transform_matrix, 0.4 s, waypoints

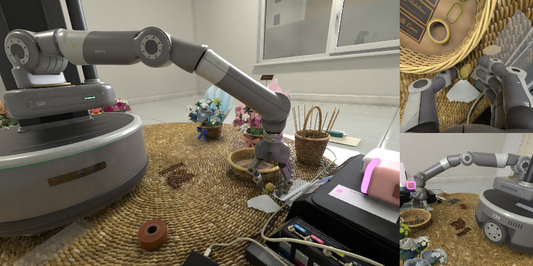R 588 516 38, -2 5 -100, 94 34 0, 46, tips 0 -36 176, 30 33 178, 0 33 178, -30 33 178. Camera 863 -30 430, -73 61 -31, 66 75 -6
matrix: -0.341 0.940 -0.020 0.588 0.939 0.342 0.050 0.516 0.054 -0.002 -0.999 0.038; gripper: 0.046; thumb: 0.000 -0.036 0.176; index: 0.030 0.033 0.178; middle: 0.000 0.033 0.178; ring: -0.030 0.033 0.178

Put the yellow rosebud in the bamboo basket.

matrix: -0.341 0.940 -0.012 0.588 0.939 0.341 0.043 0.517 0.044 0.003 -0.999 0.036; gripper: 0.034; thumb: 0.000 -0.028 0.176; index: 0.030 0.024 0.178; middle: 0.000 0.024 0.178; ring: -0.030 0.024 0.178
